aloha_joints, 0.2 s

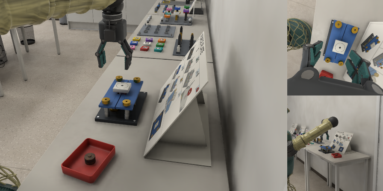R joints 120 18 74 91 119 84 -13, 727 82 1000, 0 1 -100, 98 -17 0, 80. Torso joints 463. Base. Camera 822 -769 1358, 1 87 -50, 100 0 1
[2.101, 0.317, 1.295, 1.584, 2.074, 1.467, -0.223, 0.71, 0.463, 0.000, 0.000, 0.000]

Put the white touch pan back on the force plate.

[2.148, 0.325, 1.322, 1.635, 2.115, 1.490, -0.175, 0.71, 0.463, 0.000, 0.000, 0.000]
